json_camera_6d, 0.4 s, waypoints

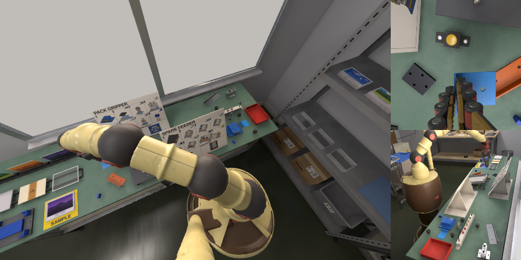R -557 165 825, -12 44 89, 56 77 -31, 2. Base. Camera 952, 1 -47 -88
{"arm": {"position": [-0.557, 0.165, 0.825], "rotation": [0.820, -0.462, 0.337, 0.560, 0.769, -0.309], "gripper": 0.002}, "base": [0.000, 0.000, 0.000]}

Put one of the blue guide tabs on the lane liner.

{"arm": {"position": [-0.512, 0.153, 0.828], "rotation": [0.980, -0.076, 0.182, 0.143, 0.909, -0.391], "gripper": 0.000}, "base": [0.000, 0.000, 0.000]}
